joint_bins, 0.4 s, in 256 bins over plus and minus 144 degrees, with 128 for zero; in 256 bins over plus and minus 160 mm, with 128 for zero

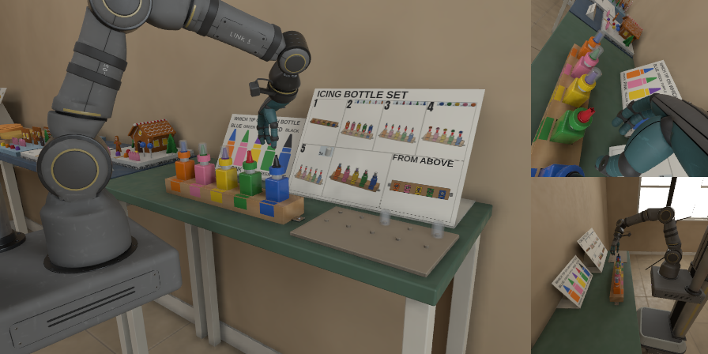R joints 17 15 1 97 39 70 -99, 469 -7 164, -1 0 -100, 35 94 0, 39, tips 13 13 104, 20 65 105, 5 65 105. Torso joints 509. Base. Camera -98 -661 329, 62 74 -28, 76 -65 -4

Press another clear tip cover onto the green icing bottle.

134 139 125 115 129 131 126 125 128 128 128 128 128 128 129 129 128 128 128 128 128
